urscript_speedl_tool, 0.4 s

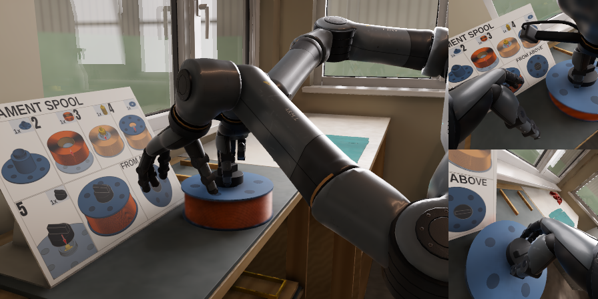R 5 262 878, 0 100 1, -1 -1 100, 60, tips 17 6 123, 27 83 125, 6 83 124, -14 43 56. L -73 229 714, 17 95 26, 84 0 -54, 96, tips 17 13 122, 29 -106 123, 6 -107 125, -18 -107 121. Camera 361, 0 23 97, 100 1 0

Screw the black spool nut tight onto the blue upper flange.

speedl(in_tool([-0.002, 0.000, 0.000, -0.01, 0.00, 0.12]), a=5) # right
rq_move(135) # right
set_thumb([0.000, 0.000, 0.000]) # right
set_index([0.000, 0.000, 0.000]) # right
set_middle([0.000, 0.000, 0.000]) # right
set_ring([0.000, 0.000, 0.000]) # right
speedl(in_tool([0.000, 0.000, 0.000, 0.00, 0.00, 0.00]), a=5) # left
rq_move(0) # left
set_thumb([0.000, 0.000, 0.000]) # left
set_index([0.000, 0.000, 0.000]) # left
set_middle([0.000, 0.000, 0.000]) # left
set_ring([0.000, 0.000, 0.000]) # left
